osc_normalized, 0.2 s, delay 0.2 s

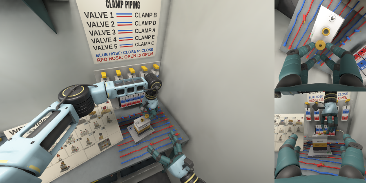R 357 -66 1011, 77 64 7, 64 -77 0, 112, tips 19 -66 131, 19 66 131, -19 66 131, -19 -66 131. L 515 4 1008, 0 0 -100, 43 90 0, 25, tips 19 21 131, 19 -20 131, -19 -7 132, -19 8 131. Base. Camera 138 13 1471, 77 12 -62, 16 -99 0

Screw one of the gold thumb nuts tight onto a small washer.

[0.000, 0.000, 0.000, 0.000, 0.000, 0.000, -1.00, 0.000, 0.000, 0.000, 0.000, 0.000, 0.000, 0.000, 0.000, 0.000, 0.000, 0.000, 0.000, 0.000, 0.000, 0.000, 0.000, 0.000, 0.000, 0.91, 0.000, -0.032, -0.011, 0.000, 0.049, -0.015, 0.000, 0.043, -0.021, 0.000, -0.042, -0.024, 0.000, 0.000, 0.000]
